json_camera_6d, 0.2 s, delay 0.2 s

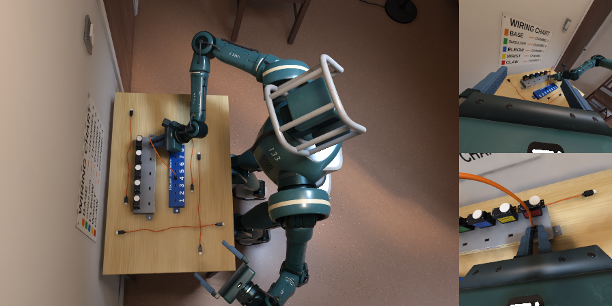R -290 -37 1544, -84 23 50, -5 -94 35, 12. L -51 312 1169, -75 -61 25, 66 -71 25, 110. Base. Camera 1505, 13 -35 -93
{"right": {"position": [-0.290, -0.037, 1.544], "rotation": [-0.546, -0.266, -0.795, -0.046, -0.937, 0.345], "gripper": 0.012}, "left": {"position": [-0.051, 0.312, 1.169], "rotation": [-0.027, -0.354, -0.935, 0.661, -0.708, 0.249], "gripper": 0.110}, "base": [0.000, 0.000, 0.000]}

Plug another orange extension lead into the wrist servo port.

{"right": {"position": [-0.286, -0.036, 1.543], "rotation": [-0.546, -0.266, -0.795, -0.046, -0.937, 0.345], "gripper": 0.027}, "left": {"position": [-0.051, 0.312, 1.169], "rotation": [-0.027, -0.355, -0.935, 0.661, -0.708, 0.250], "gripper": 0.110}, "base": [0.000, 0.000, 0.000]}
